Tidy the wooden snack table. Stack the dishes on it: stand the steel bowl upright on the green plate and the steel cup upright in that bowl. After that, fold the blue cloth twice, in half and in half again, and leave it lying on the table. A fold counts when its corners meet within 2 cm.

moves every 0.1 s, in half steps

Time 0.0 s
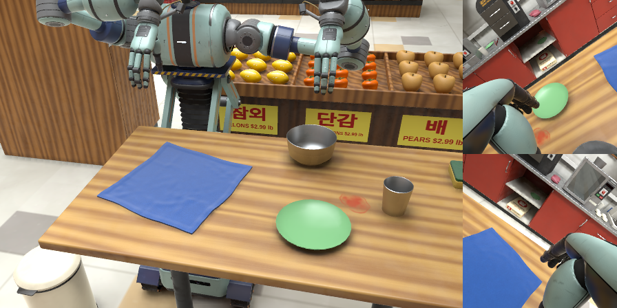C533 R439607525500600500478500402096t515488623i521606624m504606625r487607622e365569571 L554612513500600500521500598096t515512623i521394624m504394625r487393622e592619590

R499500504 L503500505
R501498503 L502504507497506501500t500497501i500503501m500504500r500504500
L505512510496516501500t500493501i500507501m500507500r500507500
L510520514491524501500t500490501i500510501m500510500r500510500
L514526515491532503500t500489500i500511500m500511500r500511500
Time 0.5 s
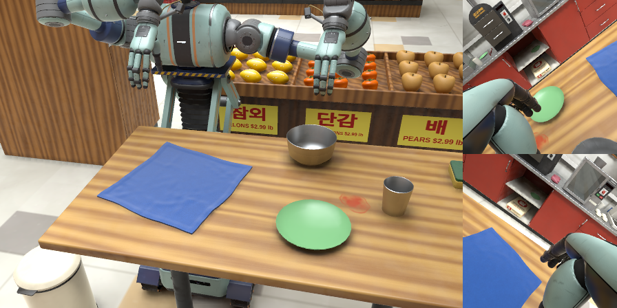C533 R439607525500600500478500402096t515488623i521606624m504606625r487607622e365569571 L555615515499600496533504594086t515504624i521403626m504402625r488402622e591626590

L516530517490534505500t500489500i500510500m500511500r500511500
L516530517490536505500t500489500i500510500m500511500r500511500
R501498504 L514530517490536505500t500489500i500510500m500511500r500511500
L514528515490536505500t500494500i500506500m500507500r500507500
L514530515491536508500t500491500i500504500m500502500r500505500
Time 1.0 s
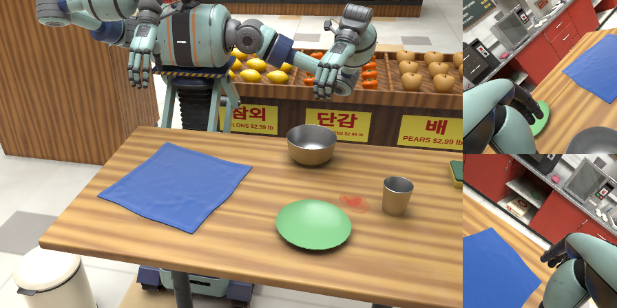C533 R439607525500600500478500402096t515488623i521606624m504606625r487607622e365569571 L558623518492599488560515578057t515489624i521417625m504417625r488417622e586642591

L514530515491536508500t499500500i500501500m500501500r500501500e493520508
L514530515491536508500t500498500i500504500m500504500r500504500e502508515
L516528516493534508500t500495500i500504500m500503500r500503500e502504513
L516528516493534508500t501481497i500510499m500505499e504498508
L516526516493536508500t500499500i500501500m500502500e507490511
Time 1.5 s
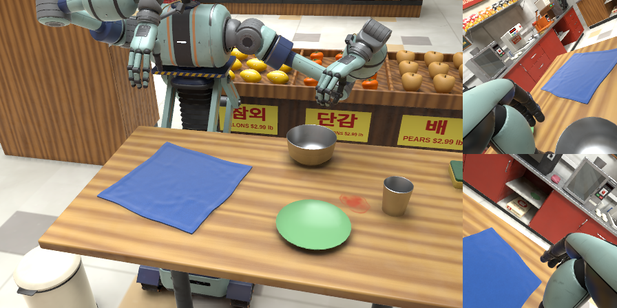C533 R439607525500600500478500402096t515488623i521606624m504606625r487607622e365569571 L562631521480597486580525555039t515477623i521425625m504421625r488421622e584647595

L514528515495536509500t500504500m500501500e512482510
L515526513495536511500e513474506
L515526513496536511500e515470505
L515526513496536511500e516464501
L515526513497534510500e516460495
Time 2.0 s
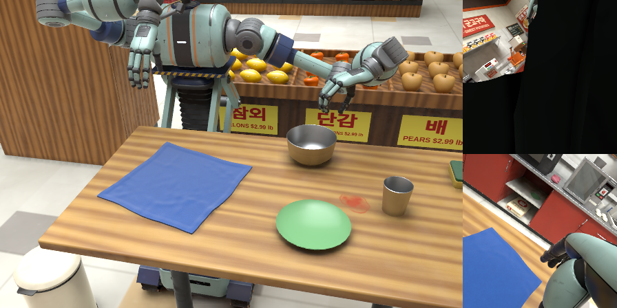C533 R439607525500600500478500402096t515488623i521606624m504606625r487607622e365569571 L565638524468594490590534529048t515485624i521422625m504422625r488421622e587644599

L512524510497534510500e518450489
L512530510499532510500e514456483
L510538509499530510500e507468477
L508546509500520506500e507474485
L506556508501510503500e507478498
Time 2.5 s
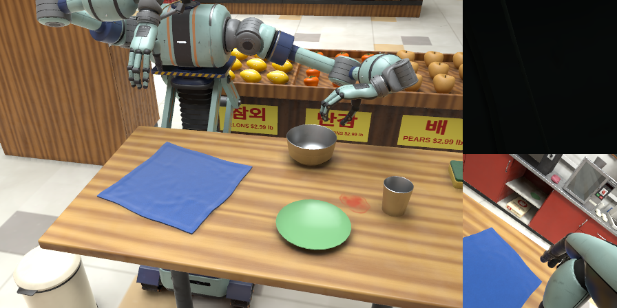C533 R439607525500600500478500402096t515488623i521606624m504606625r487607622e365569571 L568649526458591499591542504048t515485624i521422625m504422625r488421622e589639599

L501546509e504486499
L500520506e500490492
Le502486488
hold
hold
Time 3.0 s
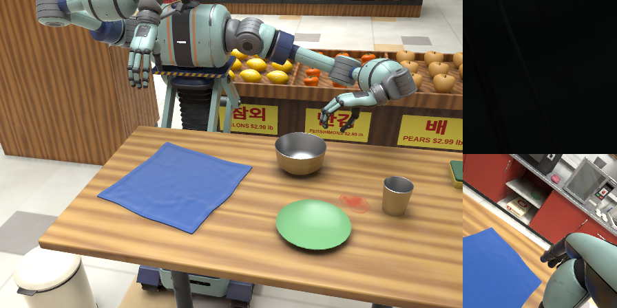C533 R439607525500600500478500402096t515488623i521606624m504606625r487607622e365569571 L568653526459591499591541503048t515485624i521422625m504422625r488421622e589638600

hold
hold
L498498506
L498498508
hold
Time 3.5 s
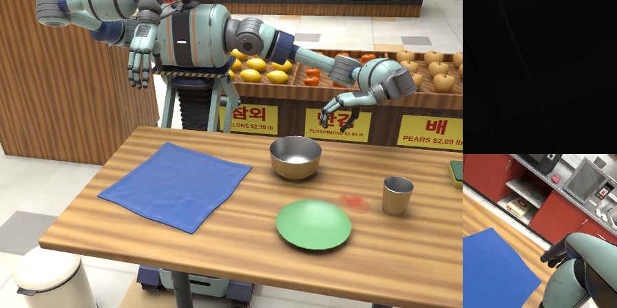C533 R439607525500600500478500402096t515488623i521606624m504606625r487607622e365569571 L568653527459591499591541503048t515485624i521422625m504422625r488421622e589639601

hold
L495496503497498501500
L478490489497490501500
L460486473500482500500
L445486460500474500500
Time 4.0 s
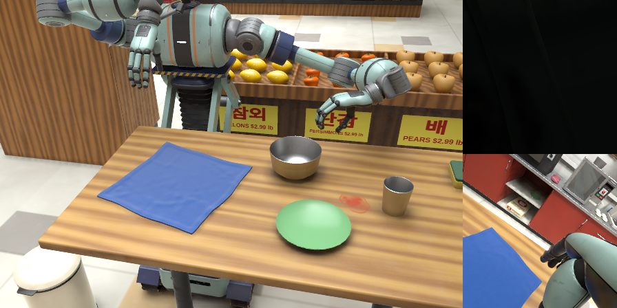C533 R439607525500600500478500402096t515488623i521606624m504606625r487607622e365569571 L563652522459591495590541511048t515485624i521422625m504422625r488421622e589640601

L438492456499470502500
L444498464499474502500e499496489
L460502475497480501500e501492490
L479502487
hold
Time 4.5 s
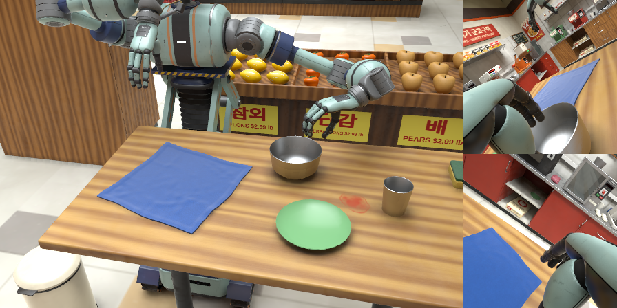C533 R439607525500600500478500402096t515488623i521606624m504606625r487607622e365569571 L553652514461591487587541526048t515485624i521422625m504422625r488421622e588642601

hold
hold
L499520504t500496500i500504500m500503500r500503500
L499542502502500501500t500495500i500505500m500505500r500505500
L501556503i500505500r500505500
L502556501t500496500i500505500m500505500r500505500
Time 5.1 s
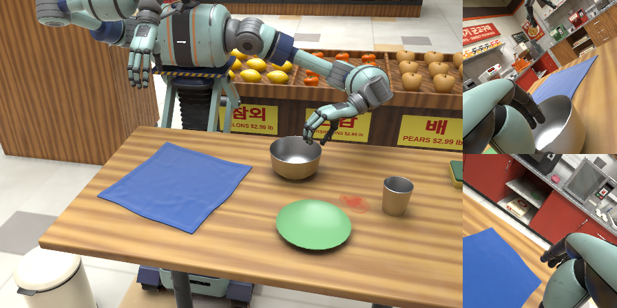C533 R439607525500600500478500402096t515488623i521606624m504606625r487607622e365569571 L553659513460591488587542527040t515481624i521426626m504426625r488425622e588644602

L501548503t500497500i500505500m500505500r500505500
L499534502t500497500i500505500m500505500r500505500e498498485
L499518502t500497500i500506500m500505500r500505500e501492484
Lt500496500i500506500m500505500r500505500
Lt500496500i500506500m500505500r500505500
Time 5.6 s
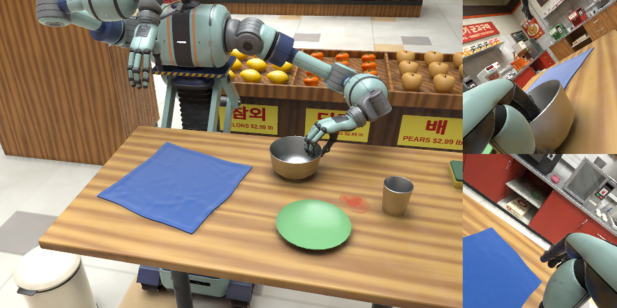C533 R439607525500600500478500402096t515488623i521606624m504606625r487607622e365569571 L553668513460591488587541527028t515476624i521434626m504433625r488433622e587646603

Lt500496500i500506500m500505500r500505500
Lt500496500i500506500m500505500r500505500
Lt500496500i500506500m500505500r500505500
Lt500496500i500506500m500505500r500505500
Lt500496500i500506500m500505500r500505500
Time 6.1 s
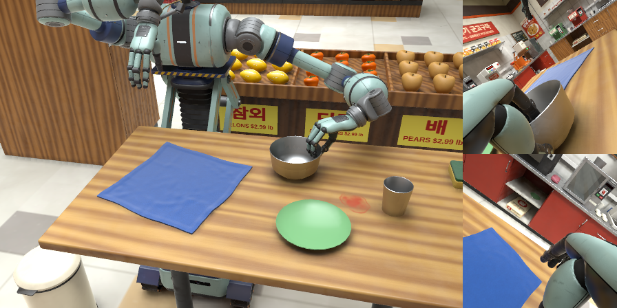C533 R439607525500600500478500402096t515488623i521606624m504606625r487607622e365569571 L553667513460591488587541527015t515471624i521442626m504440625r488440622e587646603

Lt500495500i500506500m500505500r500505500
Lt499495500m500505500r500505500
Lt499495500m500505500r500505500
Lt500495500i500502499m500504500r500504500
Lt501495498i500506498m500501499r500505500
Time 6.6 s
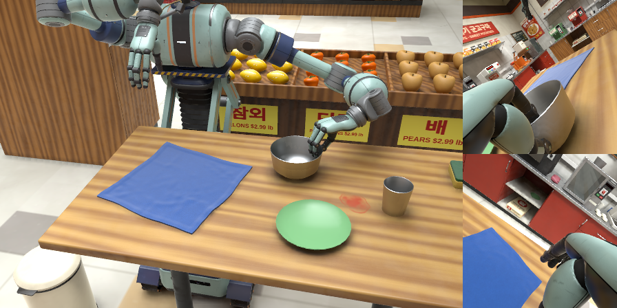C533 R439607525500600500478500402096t515488623i521606624m504606625r487607622e365569571 L553667513460591488587541527002t515465625i521448626m504448625r487447622e587646603

Lt502483494i499512496m500503498r500504498
Lt503473488i498518492m500506496r501506497
L500494506t503470486i498519491r501506497
L500474506t503470486m501506497r501504498
L498452506499500502500i498519491
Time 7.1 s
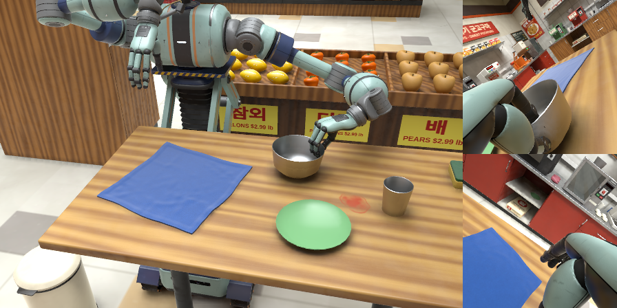C533 R439607525500600500478500402096t515488623i521606624m504606625r487607622e365569571 L553666513461591488587541527000t516463624i520450625m504451623r488450621e587646603

L498434506
L498430506
L499452504
hold
hold
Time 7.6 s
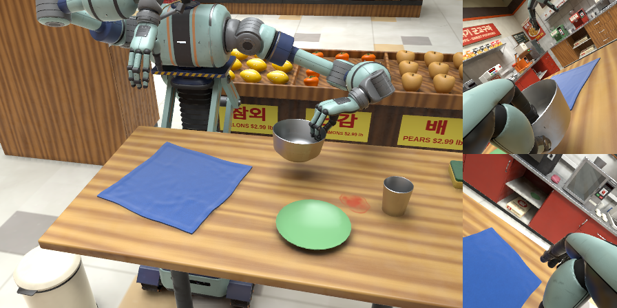C533 R439607525500600500478500402096t515488623i521606624m504606625r487607622e365569571 L553653513460591488587542527000t516463624i520450625m505451624r488450621e588642601

hold
hold
L498496480499494502500e506470475
L493496454499486502500
L490496432500480500500
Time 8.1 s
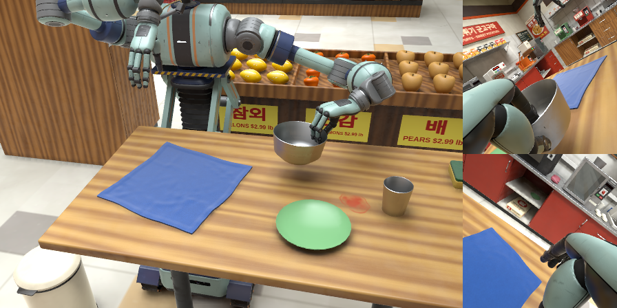C533 R439607526500600500478500402096t515488623i521606624m504606625r487607622e365569571 L553653508460591486585542531000t516463624i520450625m505451624r488450621e589639599

L489498421500476500500
L493496422499476502500
L497496428499476502500
L499496430498476499500
L498496426498474499500e471512432
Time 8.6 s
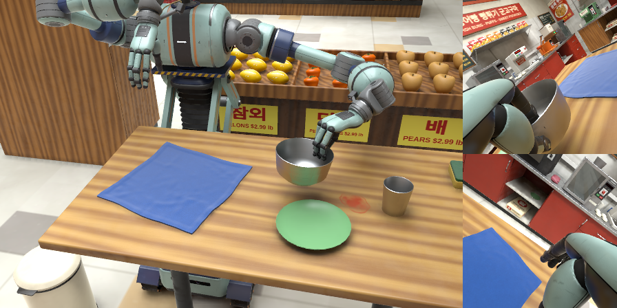C533 R439607525500600500478500402096t515488623i521606624m504606625r487607622e365569571 L551654486464591480578542547000t516463624i520450625m505451624r488450621e589630587

L494496419498474499500e455536421
L491496409498472499500
L490496405496472499500
L490510417497474501500
L491528436497480501500
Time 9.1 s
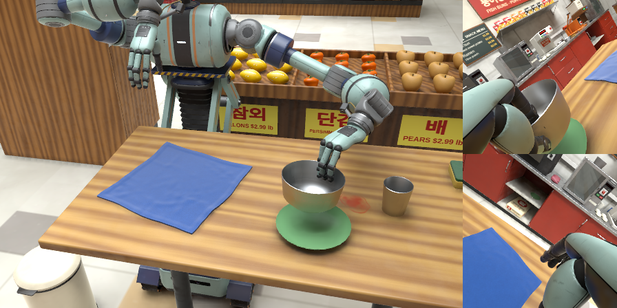C533 R439607525500600500478500402096t515488623i521606624m504606625r487607622e365569571 L550655463470591472565541564000t516463624i520450625m505451624r488450621e579636571

L495544463498488499500
L498552485
L500546500
L501532504r500502499
L500514506
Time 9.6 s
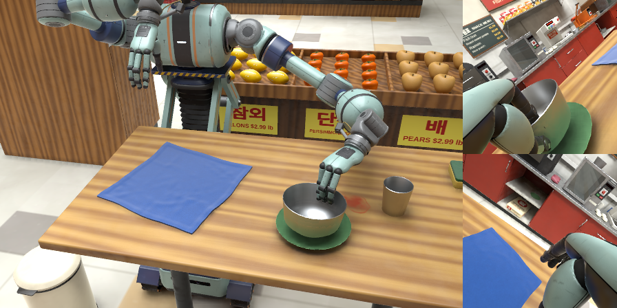C533 R439607525500600500478500402096t515488623i521606624m504606625r487607622e365569571 L550666457472591470562541567000t516463624i520450625m505451624r488450621e575641568

L500506506
hold
hold
Lt501483494i499511496m500503499r500501500
L501496504t500498500i500501500m500501500r500501500
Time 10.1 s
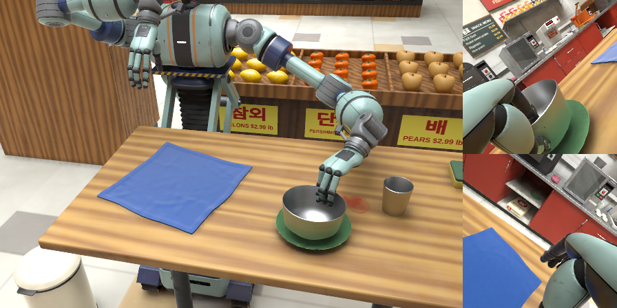C533 R439607525500600500478500402096t515488623i521606624m504606625r487607622e365569571 L549667457472591470562541567000t515463624i520450625m505451624r487449621e574642568

L501494504t500501500i500499500m500499500r500499500
hold
Lt500499499i500499500m500498499r500498500
L502496507t500499499i500495501m500498500
Lt500501499i500493500m500495500r500495500
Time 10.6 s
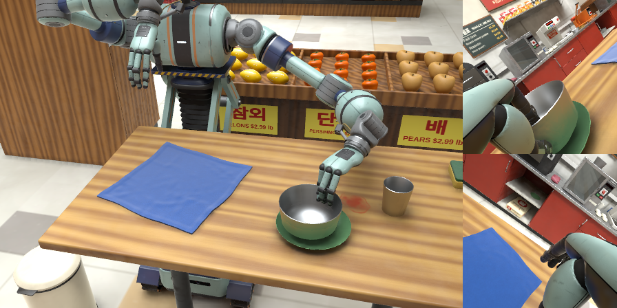C533 R439607525500600500478500402096t515488623i521606624m504606625r487607622e365569571 L550666457472591470562541567004t515468624i520450626m505449623r487447622e575642568

L500492506t500505499i500489498m500490501r500490500
L501474504t500509499i500483498m499487501r500485499
L503450505t500511500i501485499m499486501r501491499
L505424506t500511500i501486501m499486501r500488500
L510410507500498500500t500511501i501489501m500487501r500488501
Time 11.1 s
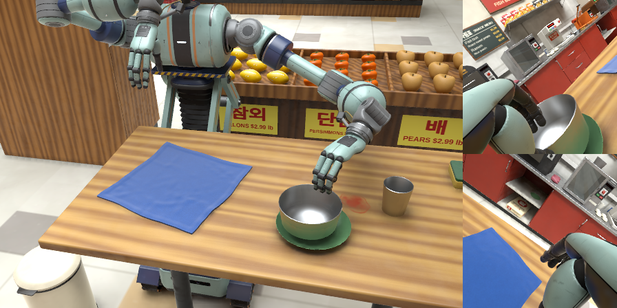C533 R439607525500600500478500402096t515488623i521606624m504606625r487607622e365569571 L550654457472591470562542567036t515480624i521429625m504430625r488430621e576638567

L529418509503490497500t500511501i500489501m500488501r500488501
L551440510506482495500t500511500i500489500m500488500r500488500e503462484
L575464509509474492500t500511500i500489500m500489500r500489500e507462492
L589480509511468491500t500511500i500489500m500489500r500488500
L598490510513466492500t500512500i500489500m500489500r500488500
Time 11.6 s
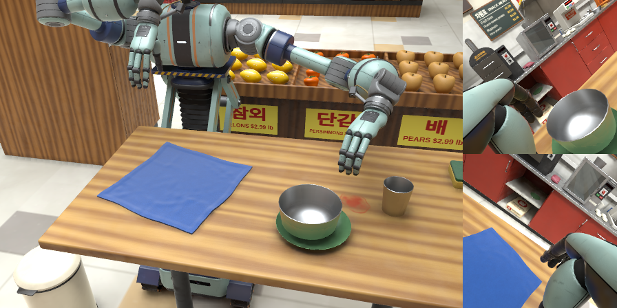C533 R439607525500600500478500402096t515488623i521606624m504606625r487607622e365569571 L567643458483595472549533581070t515497624i521412625m504412625r488411622e581627569

L600492510515466492500t500512500i500489500m500489500r500489500
L600492510514466494500t500511499i500491501m500488500r500490500
L596494509514466494500t500509499i500493501m500490500r500491500
L584508507512470495500t500504499
L565524508510476495500t500501500i500497499
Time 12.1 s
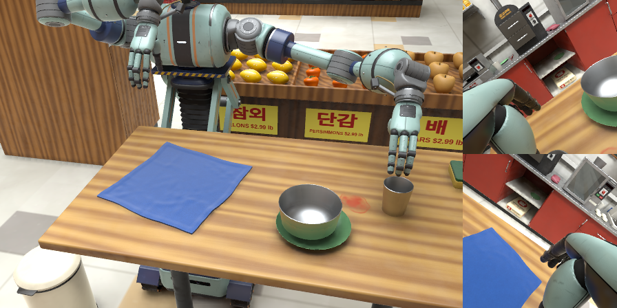C533 R439607525500600500478500402096t515488623i521606624m504606625r487607622e365569571 L591643460494598481526520595096t515511623i521399626m504397626r487397622e581622568

L537544508505486497500t500499501
L517554505503494499500
L506542506
Li500499500
hold
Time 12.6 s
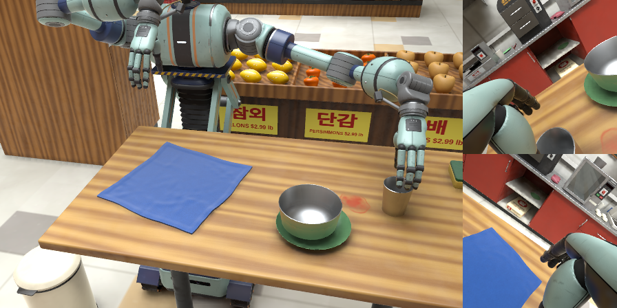C533 R439607525500600500478500402096t515488623i521606624m504606625r487607622e365569571 L595651460496599483522517596096t515510624i521397625m504397625r487397622e581624569

hold
hold
L500532508t500495501i500503501m500501500r500501500
L500560508t500492501i500506501m500504500r500504500
L499570510i500505500
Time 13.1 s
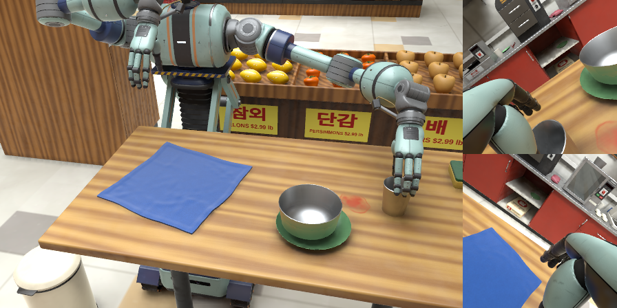C533 R439607525500600500478500402096t515488623i521606624m504606625r487607622e365569571 L595659460497599483522517596089t515504625i521401626m504399625r487399622e581626570

L500556508t500495500i500503500m500505500r500504500
L500532508t500496500i500502499m500505500r500504500
Lt500496500i500504500m500505500r500504500
Lt500496500m500505500r500504500
Lt500496500i500505500m500505500r500504500
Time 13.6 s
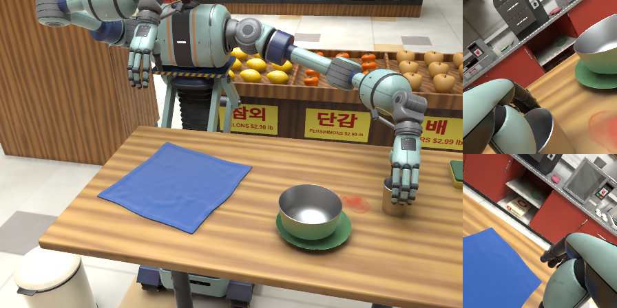C533 R439607525500600500478500402096t515488623i521606624m504606625r487607622e365569571 L595664460496598483522517596076t515498625i521406626m504406625r488405622e581628571

Lt500496500i500504500m500505500r500504500
Lt500496500i500504500m500505500r500504500
Lt500496500i500505500m500505500r500504500
Lt500496500m500505500r500505500
Lt500496500i500504500m500505500r500505500
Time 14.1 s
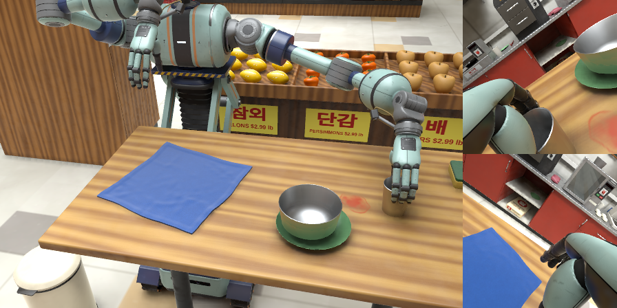C533 R439607525500600500478500402096t515488623i521606624m504606625r487607622e365569571 L595664460497598483522517596064t515492625i521413625m504414625r488412622e581628571

Lt500496500i500505500m500505500r500505500
Lt500501500m499500500r500505500
Li500500499m500499500r500505500
Lt500492500i500502500m500502500r500505500
Lt501483499i500506500m500505499r500503500
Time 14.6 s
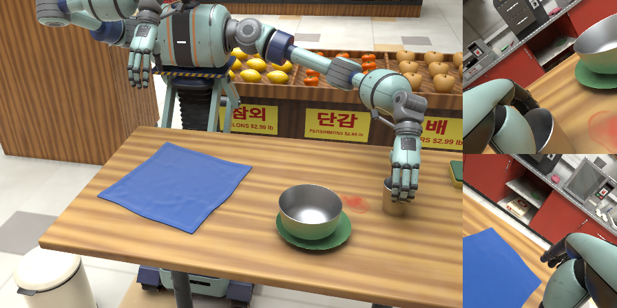C533 R439607525500600500478500402096t515488623i521606624m504606625r487607622e365569571 L595664460497599483522517596063t515493625i521416625m504414626r488419622e581628571

Lt501478498i500511500m500507499
L500496506
L500476506t501479497i499513499m500509499r500502500
L500452506
L501422509r500502500
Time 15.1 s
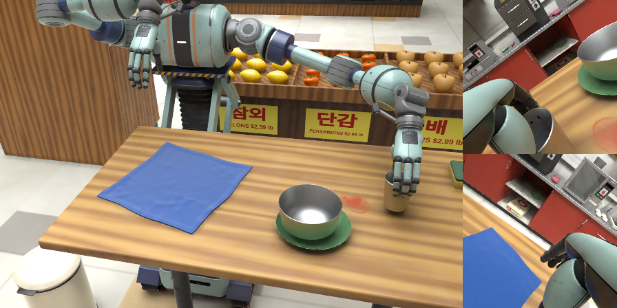C533 R439607525500600500478500402096t515488623i521606624m504606625r487607622e365569571 L595660460496598483522517596059t516490624i521417625m504415625r488420622e582627570

L500406508r500503499
L500404508
L500420506
L500454506
L500484506
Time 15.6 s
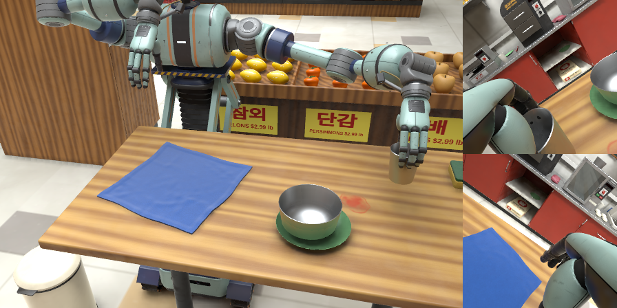C533 R439607525500600500478500402096t515488623i521606624m504606625r487607622e365569571 L595639460496598483522517596059t516490624i521417625m503416625r487422621e581620567

hold
L500500506
L494500505
L471500499e486502479
L442500490t499478497
L417500485
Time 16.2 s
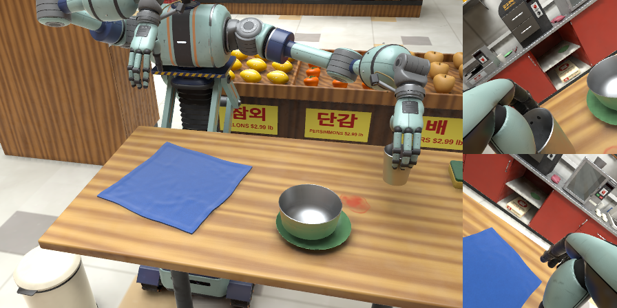C533 R439607525500600500478500402096t515488623i521606624m504606625r487607622e365569571 L591640459496599483522517596059t516490624i521417625m503416625r487422621e581620567

L401500482
L391500479
L390498476500502500500
L388498476
L388500477
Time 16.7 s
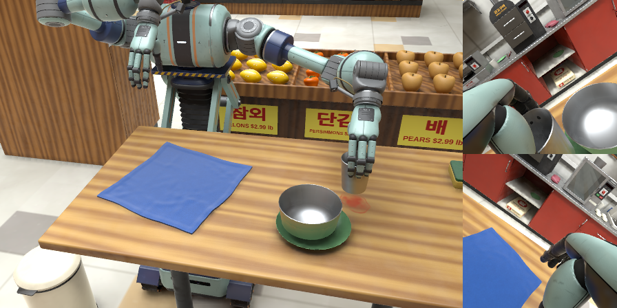C533 R439607525500600500478500402096t515488623i521606624m504606625r487607622e365569571 L565640452497599483523517596059t515490624i521417625m503416625r487421621e576624561

L388506477
L396518478502500501500
L427552486
L463582492499498502500
L489590501e484534497
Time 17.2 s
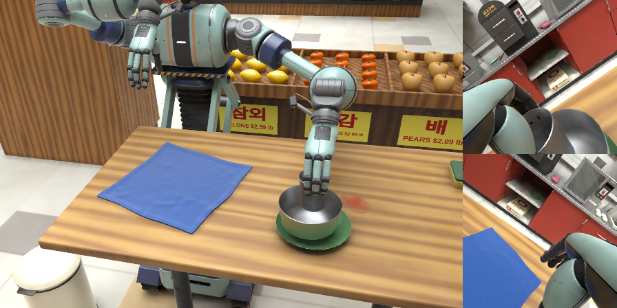C533 R438607525500600500478500402096t515488623i521606624m504606625r487607622e365569571 L540647446497599484523516596059t515490624i521417625m503416625r487421621e568631555

L499576504
L503554505
L501538504
L501518503
hold
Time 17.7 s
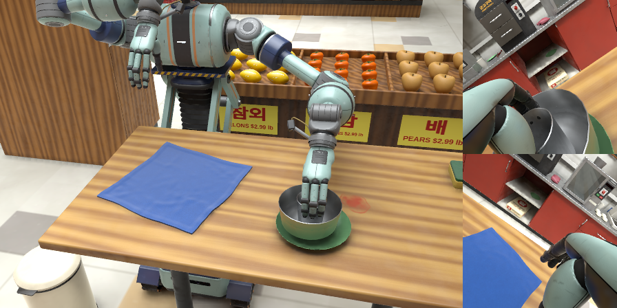C533 R439607525500600500478500402096t515488623i521606624m504606625r487607622e365569571 L540663446496599483522517596059t514490624i521417625m503416625r487421621e569635557

L501504504t501479497r500502500
hold
Lt501484499i500509500m501506499r500501500
Lt500494500i500503500m500502500
L501502504t500501500i500499500m500499500r500499500
hold
L501500504i500499500m500499500r500499500
